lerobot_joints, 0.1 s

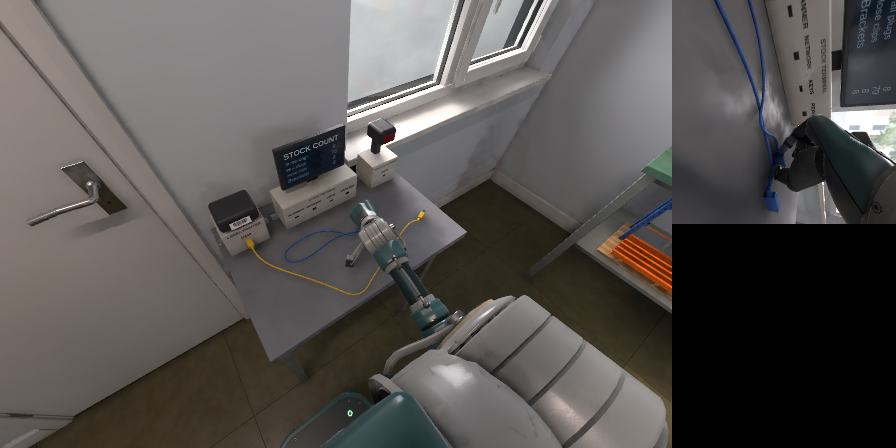R joints -7 20 10 101 -8 -47 -15, 496 -420 15, 16 -63 -76, 99 13 10, 9, tips 14 30 124, 15 65 126, 6 43 74, -10 40 66, -21 39 60. Torso joints 719. Base. Head -33 52. Camera 114 -45 673, 52 -33 -79, -55 -84 0
{"j1.pos": -6.5, "j2.pos": 19.9, "j3.pos": 9.9, "j4.pos": 101.3, "j5.pos": -8.0, "j6.pos": -47.0, "j7.pos": -15.2, "grip.pos": 10, "thumb_x.pos": 14.1, "thumb_y.pos": 29.7, "thumb_z.pos": 124.2, "index_x.pos": 15.1, "index_y.pos": 64.7, "index_z.pos": 125.7, "middle_x.pos": 6.2, "middle_y.pos": 43.4, "middle_z.pos": 74.3, "ring_x.pos": -9.9, "ring_y.pos": 40.1, "ring_z.pos": 66.2, "little_x.pos": -21.5, "little_y.pos": 39.1, "little_z.pos": 60.1, "t1.pos": 718.7, "forward.pos": 0.0, "left.pos": 0.0, "turn_left.pos": 0.0, "pan.pos": -33.0, "tilt.pos": 51.9}

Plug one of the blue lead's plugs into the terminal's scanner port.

{"j1.pos": -6.7, "j2.pos": 19.7, "j3.pos": 9.9, "j4.pos": 101.0, "j5.pos": -8.5, "j6.pos": -46.3, "j7.pos": -15.1, "grip.pos": 10, "thumb_x.pos": 15.0, "thumb_y.pos": 29.2, "thumb_z.pos": 124.5, "index_x.pos": 15.2, "index_y.pos": 64.6, "index_z.pos": 125.6, "middle_x.pos": 6.1, "middle_y.pos": 43.5, "middle_z.pos": 74.7, "ring_x.pos": -10.0, "ring_y.pos": 40.1, "ring_z.pos": 66.7, "little_x.pos": -21.2, "little_y.pos": 39.5, "little_z.pos": 59.9, "t1.pos": 718.6, "forward.pos": 0.1, "left.pos": 0.0, "turn_left.pos": 0.0, "pan.pos": -33.0, "tilt.pos": 51.9}
